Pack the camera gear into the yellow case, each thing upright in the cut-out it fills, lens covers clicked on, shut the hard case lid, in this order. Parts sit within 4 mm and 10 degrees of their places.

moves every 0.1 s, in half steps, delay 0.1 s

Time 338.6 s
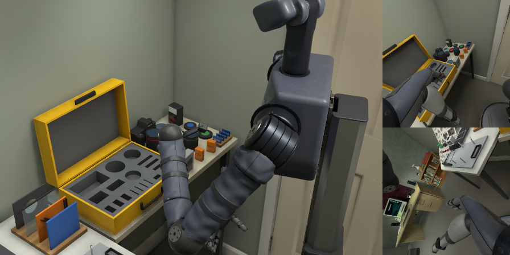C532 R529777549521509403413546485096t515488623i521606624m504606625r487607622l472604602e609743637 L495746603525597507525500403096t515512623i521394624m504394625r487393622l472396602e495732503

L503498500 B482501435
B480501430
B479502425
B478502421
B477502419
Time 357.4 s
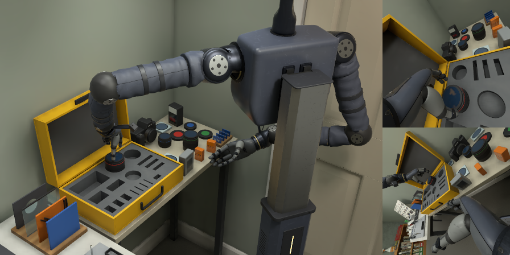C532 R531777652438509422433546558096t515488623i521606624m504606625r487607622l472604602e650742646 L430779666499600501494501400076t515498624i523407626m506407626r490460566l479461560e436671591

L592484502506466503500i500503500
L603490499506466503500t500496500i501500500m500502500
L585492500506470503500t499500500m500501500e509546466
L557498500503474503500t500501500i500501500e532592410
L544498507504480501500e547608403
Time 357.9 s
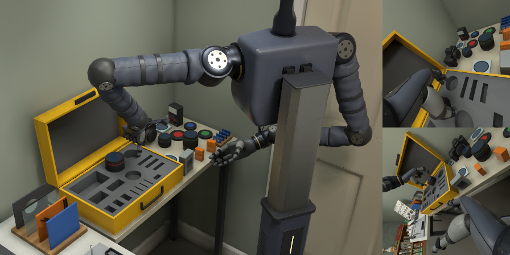C532 R532777652438509422433546558096t515488623i521606624m504606625r487607622l472604602e650743645 L454775667495600505525506403070t515495624i524409626m506411626r490460566l479461560e437673589

L544500507503482500500e548600430
L548498534504476501500e554620458
L551500560506468503500
L536500585506468503500
L515500600506468503500
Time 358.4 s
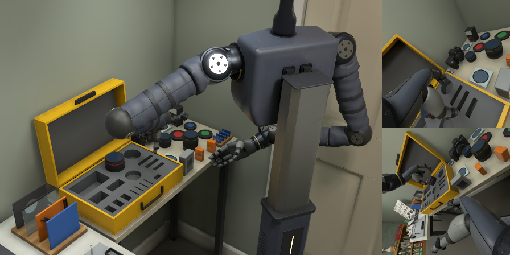C532 R531777652438509422433546558096t515488623i521606624m504606625r487607622l472604602e650743646 L465775674493599507544510411070t515496624i524410626m506411626r490460566l479461560e449700579

L495502606504472501500
L482502607504476501500
L474502607504478501500
L470502606504480501500e528550602
L464504603504482501500e522534602
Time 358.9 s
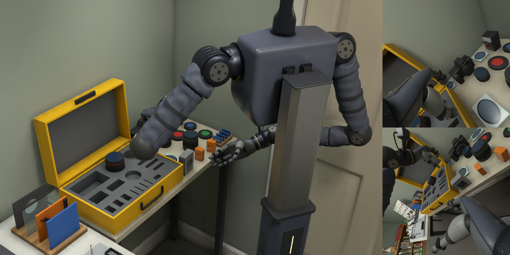C532 R531777652438509422433546559096t515488623i521606624m504606625r487607622l472604602e650743645 L463776705489599509566514426070t515496624i524410626m506411626r490460566l479461560e465732606

L463504602504482501500e524526601
L463508602504482501500e526518603
L464512600504482501500e528510602
L470518586504484501500e528504588
L481522566503486503500e527500569
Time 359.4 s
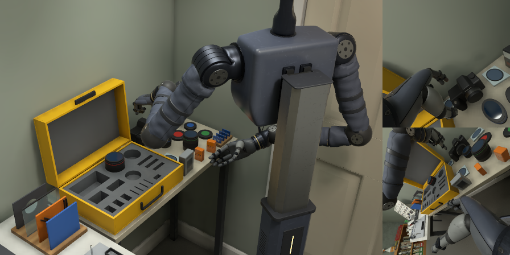C532 R531777652438509422433546559096t515488623i521606624m504606625r487607622l472604602e650743645 L454778730487599509576516437070t515496624i524410626m506411626r490460566l479461560e470736629

L490526538503492503500
L497526517503496503500
L499518504
hold
hold
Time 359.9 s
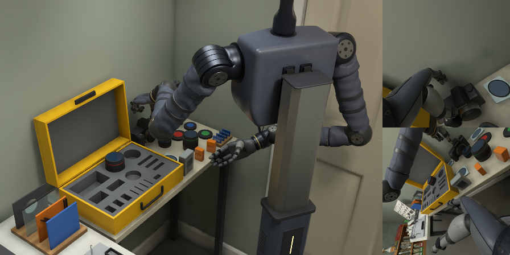C532 R531777652438509422433546558096t515488623i521606624m504606625r487607622l472604602e650743646 L451783740485598510580518443070t515496624i524410626m506411626r490460566l479461560e475736640

L499510499501500499500
L499520499
L500528500501502499500
L500534500
L500538500
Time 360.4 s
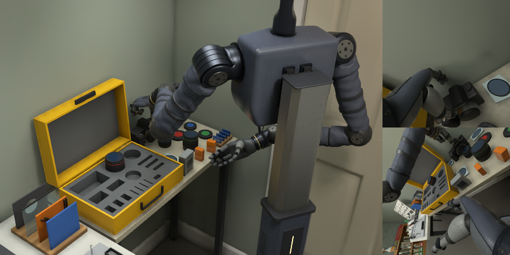C532 R531777652438509422433546558096t515488623i521606624m504606625r487607622l472604602e650743646 L451788740486598511580518443070t515496624i524410626m506411626r490460566l479461560e476737639

L501536499
L501524499
L500512500
hold
hold
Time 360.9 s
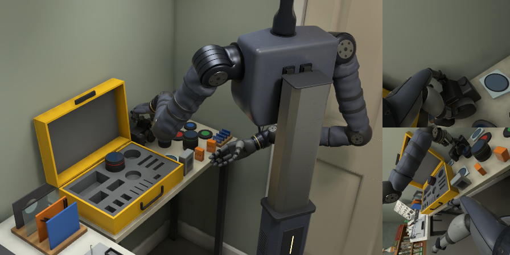C532 R531777652438509422433546558096t515488623i521606624m504606625r487607622l472604602e650743646 L451795740486598511580518443070t515496624i524410626m506411626r490460566l479461560e478738640

hold
Lt500492500i500507500m500508500
Lt500488500i500510500m500512500
Lt500489500i500510500m500512500
Lt500495500i500511500m500512500
Li500502500m500503499
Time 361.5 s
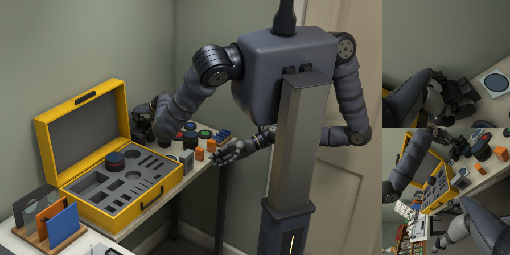C532 R531777652438509422433546558096t515488623i521606624m504606625r487607622l472604602e650743646 L451795740486598511580518443053t515489625i524420626m506421626r490460566l479461560e478738640

Lt501483498i499506499m500508497r500499498l500500498
Lt502470495i499510498m500512496r500500497
Lt502467493i499513498m500515496r500500497l501500497
L500498500t502466492i499516497m499517495r500500497
Lm499518495r500500497l501499497
